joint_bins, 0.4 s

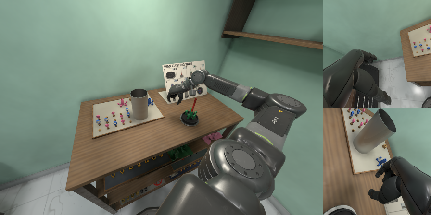R joints 94 106 -87 104 102 -54 -31, 377 -544 132, 9 -12 -99, 92 40 3, 21, tips 15 21 124, 15 72 125, 6 44 74, -10 40 66, -22 39 59. L joints 139 20 -67 88 97 -116 71, 367 50 510, 0 1 -100, -100 0 0, 96, tips 15 12 123, 21 -106 124, 4 -106 125, -13 -107 122, -28 -104 102. Torso joints 252. Head -49 37. Camera 95 -68 532, 48 -60 -64, -75 -66 6

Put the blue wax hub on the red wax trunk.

121 100 133 102 111 129 194 56 128 128 128 128 128 128 128 128 128 128 128 128 128 128 128 128 128 128 128 128 128 128 255 128 128 128 128 128 128 128 128 128 128 128 128 128 128 128 128 128 128
